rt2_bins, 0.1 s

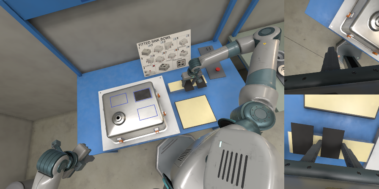R 432 -391 32, 0 0 -100, 46 89 0, 69. L 400 400 309, 0 0 -100, 24 -97 0, 0. Base. Camera 199 104 1018, 38 -15 -91, -63 -77 -13

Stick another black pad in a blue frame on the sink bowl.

0 128 129 131 128 128 129 138 128 128 128 128 128 128 255 128 128 128
